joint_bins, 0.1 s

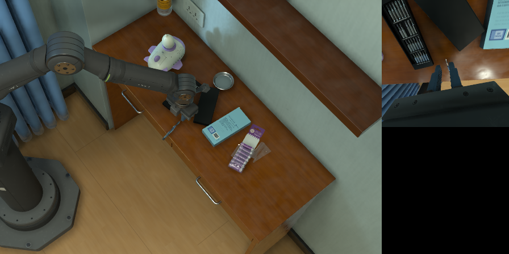R joints 79 65 52 4 64 -44, 163 -692 41, 6 3 -100, -61 -79 -6, 20. Camera -712 -754 1701, 45 1 -89, 11 -99 4

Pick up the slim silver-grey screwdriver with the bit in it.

134 128 126 143 139 139 47
